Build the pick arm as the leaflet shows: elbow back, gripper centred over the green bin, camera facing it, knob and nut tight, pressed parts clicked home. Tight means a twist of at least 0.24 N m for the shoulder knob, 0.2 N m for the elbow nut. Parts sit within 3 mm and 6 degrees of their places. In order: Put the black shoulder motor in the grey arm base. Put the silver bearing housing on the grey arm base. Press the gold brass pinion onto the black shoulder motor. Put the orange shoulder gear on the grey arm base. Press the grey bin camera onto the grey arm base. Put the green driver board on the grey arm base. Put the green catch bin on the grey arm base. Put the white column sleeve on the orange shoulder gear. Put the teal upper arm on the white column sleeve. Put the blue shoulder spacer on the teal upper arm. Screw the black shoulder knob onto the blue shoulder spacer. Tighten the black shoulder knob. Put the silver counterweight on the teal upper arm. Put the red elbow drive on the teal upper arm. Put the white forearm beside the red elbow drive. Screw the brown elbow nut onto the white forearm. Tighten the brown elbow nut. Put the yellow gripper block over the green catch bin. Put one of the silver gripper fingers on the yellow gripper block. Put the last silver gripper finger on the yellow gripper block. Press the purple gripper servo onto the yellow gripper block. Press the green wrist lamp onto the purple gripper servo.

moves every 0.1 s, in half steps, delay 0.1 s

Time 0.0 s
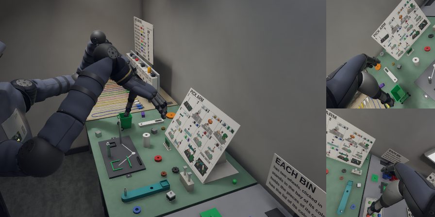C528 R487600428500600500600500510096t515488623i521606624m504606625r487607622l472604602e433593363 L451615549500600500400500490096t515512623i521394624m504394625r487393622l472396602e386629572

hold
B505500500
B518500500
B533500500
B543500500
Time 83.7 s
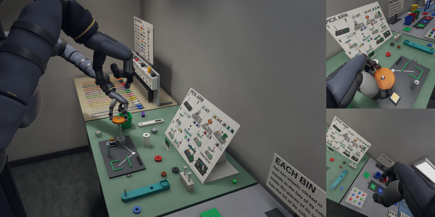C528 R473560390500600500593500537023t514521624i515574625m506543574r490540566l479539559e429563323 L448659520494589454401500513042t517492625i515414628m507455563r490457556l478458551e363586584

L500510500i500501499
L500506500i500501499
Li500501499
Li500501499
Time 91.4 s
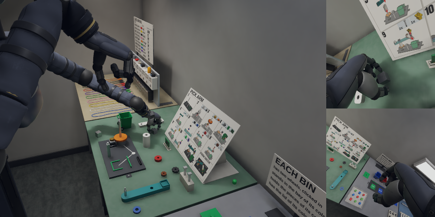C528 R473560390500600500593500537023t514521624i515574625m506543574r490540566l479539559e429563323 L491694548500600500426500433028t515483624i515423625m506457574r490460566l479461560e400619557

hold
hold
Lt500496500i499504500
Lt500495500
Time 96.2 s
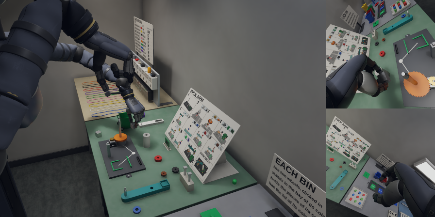C528 R473560390500600500593500537023t514521624i515574625m506543574r490540566l479539559e429563324 L465668521501600500439500579012t516473624i516437626m507455563r490457556l478458551e387593579

L491494488498522500500
hold
hold
hold
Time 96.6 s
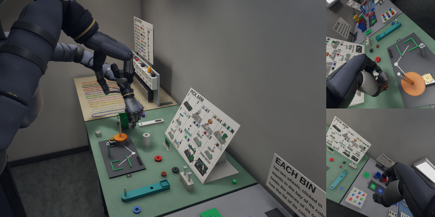C528 R473560390500600500593500537023t514521624i515574625m506543574r490540566l479539559e429563324 L464667520501600499447501585012t516473624i516437626m507455563r490457556l478458551e388593578

hold
L491496490500516500500
L483492479500532500500
L482488476500538500500
L482488477500538500500
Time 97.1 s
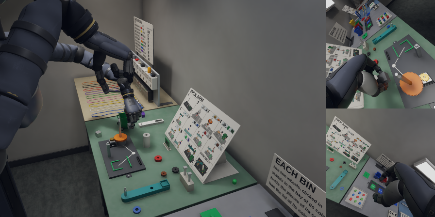C528 R473560390500600500593500537023t514521624i515574625m506543574r490540566l479539559e429563324 L461666517501600499460501592012t516473624i516437626m507455563r490457556l478458551e389594577

L482488477500538500500
L481488480500538500500e521496493
L479490480500538502500
L479490480500538502500
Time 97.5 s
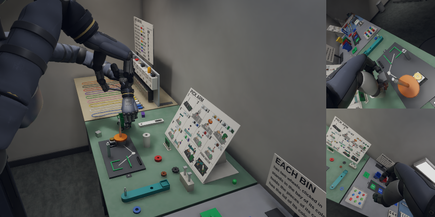C528 R473560390500600500593500537023t514521624i515574625m506543574r490540566l479539559e429563324 L457663512501600500492500600012t516473624i516437626m507455563r490457556l478458551e393594576

L478490478500538500500
L480488478500538500500
L480488478500538500500
L480490478500538500500
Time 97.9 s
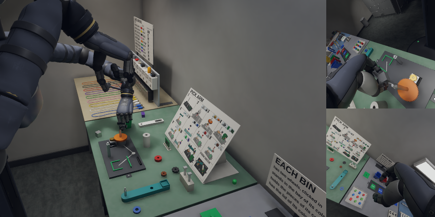C528 R473560390500600500593500537023t514521624i515574625m506543574r490540566l479539559e429563324 L453661508501600500518500598012t516473624i516437626m507455563r490457556l478458551e398595574

L480490478500536502500
L478490476500536502500
L478488478500538500500
L478488478500538500500e527496485
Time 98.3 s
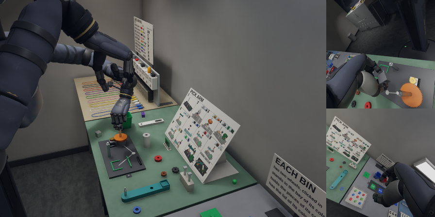C528 R473560390500600500593500537023t514521624i515574625m506543574r490540566l479539559e429563324 L448659503500600499545500589012t516473624i516437626m507455563r490457556l478458551e403596571

L480488478500538500500e529494485
L480488478500538500500
L478490478500538502500
L481492480500536502500
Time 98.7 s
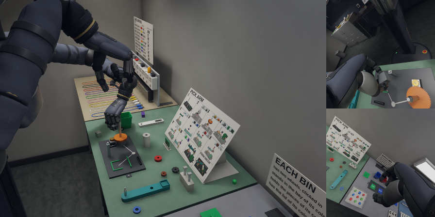C528 R473560390500600500593500537023t514521624i515574625m506543574r490540566l479539559e429563324 L444656498500600499569500573012t516473624i516437626m507455563r490457556l478458551e409595567

L480498478500536500500
L480508478500538500500
L479528480500536500500
L481546482500532500500
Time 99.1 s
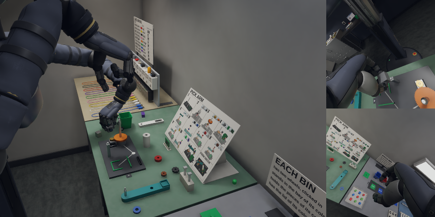C528 R473560390500600500593500537023t514521624i515574625m506543574r490540566l479539559e429563324 L439658493500600499588500548012t516473624i516437626m507455563r490457556l478458551e414597561

L487554489500522500500
L494552493500510500500e508518482
L500532498
L500510500
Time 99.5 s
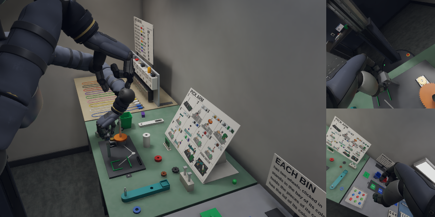C528 R473560390500600500593500537023t514521624i515574625m506543574r490540566l479539559e429563324 L437668491500600499592501538012t516473624i516437626m507455563r490457556l478458551e416601557

hold
hold
hold
L502502500499500502500
